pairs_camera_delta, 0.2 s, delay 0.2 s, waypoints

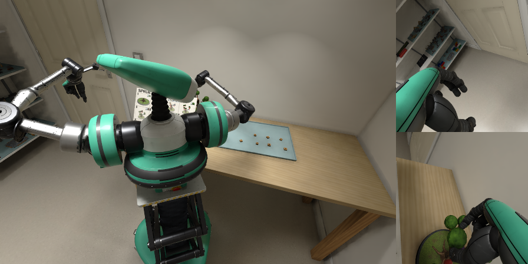R -45 -238 1301, -3 77 63, -54 -55 64, 23, tips 14 19 125, 15 70 125, 7 45 63, -10 43 56, -22 42 51. L -615 -182 987, -4 77 63, 75 44 -50, 45, tips 15 -16 124, 24 -76 125, 6 -77 125, -10 -40 66, -21 -39 59. Base. Camera 835, 3 -77 -63

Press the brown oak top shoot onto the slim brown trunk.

R: position x=+0 y=+0 z=+0 grip=+7 thumb thumb_x=+0 thumb_y=-4 thumb_z=+0 index index_x=+0 index_y=+7 index_z=+0 middle middle_x=+0 middle_y=-1 middle_z=+9 ring ring_x=+0 ring_y=-2 ring_z=+5 little little_x=+1 little_y=-3 little_z=+6 | L: position x=+0 y=+0 z=-1 rotation rx=+0.1 ry=-0.1 rz=-0.6 grip=+1 thumb thumb_x=+0 thumb_y=+0 thumb_z=+0 index index_x=+0 index_y=+0 index_z=+0 ring ring_x=+0 ring_y=+0 ring_z=+0 little little_x=+0 little_y=+0 little_z=+0 | base forward=+0 left=+0 turn_left=+0.0
